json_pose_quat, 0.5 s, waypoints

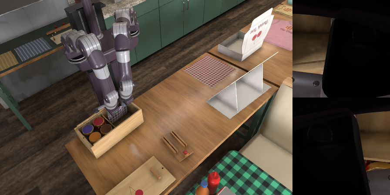R 359 -206 114, -36 -3 -93, 93 9 -36, 3. L 351 -102 116, -36 -3 -93, -93 -9 36, 2. Base. Camera 1221 -463 1092, -60 36 -71, 60 79 -10
{"right": {"position": [0.359, -0.206, 0.114], "rotation": [0.124, -0.662, -0.726, 0.136], "gripper": 0.003}, "left": {"position": [0.351, -0.102, 0.116], "rotation": [0.134, 0.726, -0.663, -0.124], "gripper": 0.002}, "base": [0.000, 0.000, 0.000]}

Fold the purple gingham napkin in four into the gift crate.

{"right": {"position": [0.393, -0.203, 0.095], "rotation": [0.114, -0.663, -0.728, 0.128], "gripper": 0.001}, "left": {"position": [0.384, -0.099, 0.096], "rotation": [0.128, 0.725, -0.667, -0.116]}, "base": [0.000, -0.001, 0.000]}
